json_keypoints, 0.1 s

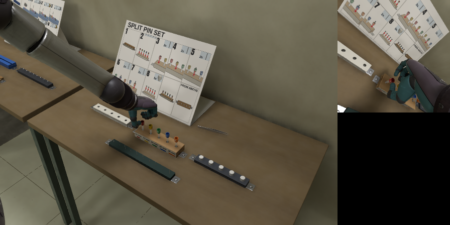R 622 245 55, 7 -8 -99, 96 26 5, 11, tips 17 28 106, 17 66 107, 6 44 73, -10 40 65, -21 39 59. Base. Camera 181 -442 725, 50 62 -61, 78 -63 0
{"arm": {"points": [613.7, 253.8, 174.5, 606.9, 240.7, 54.3, 637.1, 248.9, 55.8], "thumb": [17.1, 28.4, 106.0], "index": [17.5, 65.6, 107.2], "middle": [6.3, 43.8, 73.0], "ring": [-9.6, 40.4, 64.6], "little": [-21.4, 39.3, 58.8]}, "base": [0.0, 0.0, 0.000]}

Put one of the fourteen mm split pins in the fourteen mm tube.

{"arm": {"points": [584.4, 257.1, 192.2, 582.0, 223.1, 76.2, 611.6, 231.2, 77.2], "thumb": [17.1, 27.4, 106.0], "index": [17.5, 64.6, 107.2], "middle": [6.3, 43.8, 74.0], "ring": [-9.6, 40.4, 65.6], "little": [-21.4, 39.3, 59.7]}, "base": [-0.2, 0.0, 0.000]}
